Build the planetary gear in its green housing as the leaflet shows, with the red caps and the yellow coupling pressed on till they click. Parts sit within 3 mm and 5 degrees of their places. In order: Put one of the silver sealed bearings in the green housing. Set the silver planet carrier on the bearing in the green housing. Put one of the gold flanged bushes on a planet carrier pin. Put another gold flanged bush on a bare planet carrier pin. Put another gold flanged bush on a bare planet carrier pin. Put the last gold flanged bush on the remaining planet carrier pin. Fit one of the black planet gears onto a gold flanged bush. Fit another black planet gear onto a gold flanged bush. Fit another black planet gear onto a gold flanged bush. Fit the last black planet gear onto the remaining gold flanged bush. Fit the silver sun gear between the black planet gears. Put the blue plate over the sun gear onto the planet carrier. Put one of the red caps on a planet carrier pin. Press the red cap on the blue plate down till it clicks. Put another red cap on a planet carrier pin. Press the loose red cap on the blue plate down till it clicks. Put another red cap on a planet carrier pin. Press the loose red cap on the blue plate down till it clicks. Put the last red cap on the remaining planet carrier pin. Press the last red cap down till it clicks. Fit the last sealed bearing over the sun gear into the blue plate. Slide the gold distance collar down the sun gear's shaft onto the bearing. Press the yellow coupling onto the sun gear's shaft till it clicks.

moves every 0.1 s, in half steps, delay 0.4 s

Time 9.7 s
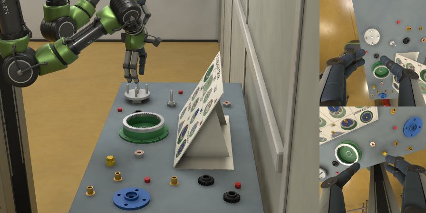C523 R479641639499600500467499406055t500463645i512536647m488536647e396623610 L472633763500600500597500476032t500525645i512476646m488476646e404623714

hold
R496506499e500506500 L496506499e500506500
R496518499e500518500 L496516499e500518500
R496534499e500536500 L495532498e500536500
R497548499e500548500 L497548499e500548500
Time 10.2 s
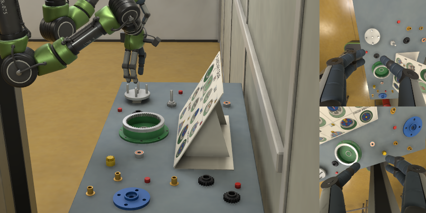C523 R478641638500600500467500406055t500463645i512536647m488536647e396623610 L472633763500600500597500476032t500525645i512476646m488476646e404623714

R497562499e496556499 L499564498e496554495
R499566498e496556499 L500566500e496556495
R497564499e496556499 L497564499e497556497
R497558499e500556500 L496558499e499556498
R497556499e500556500 L496556499e500556500
